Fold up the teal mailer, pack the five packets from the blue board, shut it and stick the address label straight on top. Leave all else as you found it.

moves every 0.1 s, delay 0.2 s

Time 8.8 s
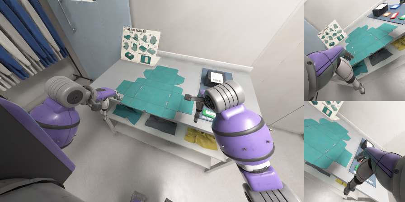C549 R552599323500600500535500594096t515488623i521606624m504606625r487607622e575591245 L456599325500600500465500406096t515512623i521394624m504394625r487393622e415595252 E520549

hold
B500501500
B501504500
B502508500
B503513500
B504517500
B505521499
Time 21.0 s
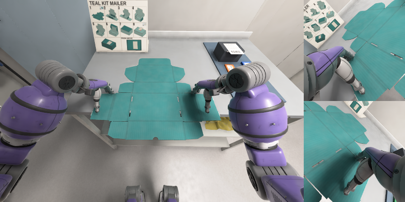C554 R555600323504599487475513596096t515488623i521606624m504607625r487607622e583591250 L446600323497599488474487404096t515512623i521394624m503394625r487393622e404581250 E500554

R500500500 L500500499
R500491501m501499501 L499488501i500501500m502502500
R499482501i500499500e507491513 L496477504499501500500
R495482500500496500500e513487512 L490480510499507500500m501500500
R491488498500493501500m499500500e515487507 L485491514499514500500i500499500m499498500
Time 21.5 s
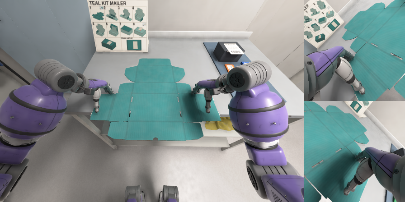C554 R555598323504599486475514596096t515488623i521606624m505606626r487607622e584589252 L446597323496599487474486405096t515512623i521395624m504395626r487393622e403579253 E500554

R486494496501490501500i500501500m499501499e513490503 L482497517500518499500
R483499494501487501500e508495501 L481499518501518499500
R481501493501486501500 L480499518501518499500
R481501493501486502500 L480498518501518499500
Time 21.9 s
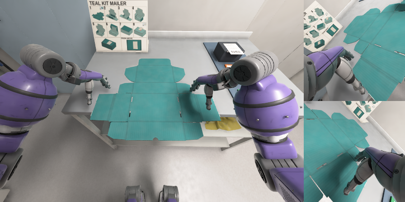C554 R551593321505599488464513592096t515488623i521606624m504606625r487607622e590585254 L440593329494599487454486412096t515512623i521394624m504394626r487393622e400574256 E500554

R481501493501486502500 L480498519501519500500
R482501493501486501500 L481499518501519500500
R482501493501486501500 L481500518501519500500
R482501493501486501500 L481500518501518500500
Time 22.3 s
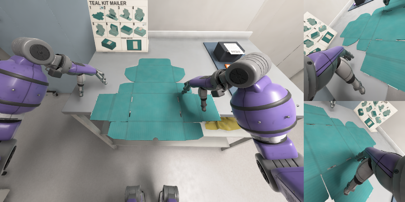C554 R542594318506599491443511581096t515488623i521606624m504607625r487607622e589586255 L430592338492599490430487430096t515512623i521394624m504394626r487393622e400569262 E500554

R482501493501486501500 L481499518500518500500
R482502493501486501500 L481499518500518500500
R482501494501487501500 L481499518501518500500
R482501493500486501500 L481499518501519500500
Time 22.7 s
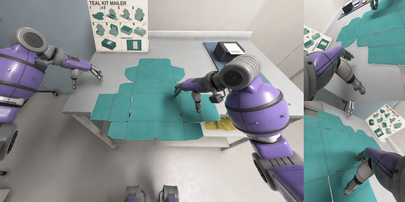C554 R535594316507600494429509570096t515488623i521606624m504607625r487607622e587586256 L423592345491599493415488449096t515512623i521394624m504393626r487393622e402563271 E500554

R482501493500486501500 L481499518501519500500
R483502494501487502500 L482499517501517500500
R490501496501492501500 L489499510501510500500
R496500498 L496500503
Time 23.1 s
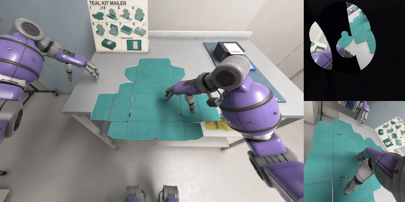C554 R527595313507600496416508554096t515488623i521606624m504607625r487607622e585586258 L415592353490599496404490474096t515512623i521394624m504393626r487393622e408552283 E500554

hold
L499500500500500501500
hold
L500500500
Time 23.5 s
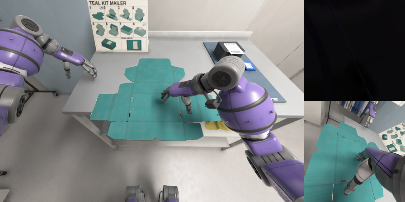C554 R525595312506600497414507550096t515488623i521606624m504607625r487607622e584586258 L413592354490599498403490480096t515512623i521394624m504393626r487393622e409550284 E500554

Lt500506498i501491496m500488498r499491497
Lt501515494i502492497m501482495r498483493
Lt502518491i503493497m501482494r497483492
Li502493496m501483492r497484491
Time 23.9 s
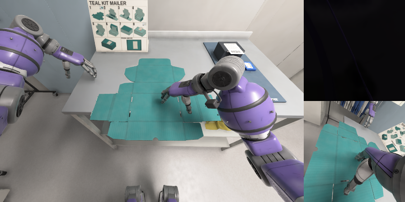C554 R525595312506600497414507550096t515488623i521606624m504607625r487607622e584586258 L413592354489599498403489480096t515515622i521391623m504387625r487388620e409550284 E500554

Li502493496m500483490r498485489
Li501492495m500485490r498485488
Li501489494m500489493r499487489
Li501489493m500493496r499492492
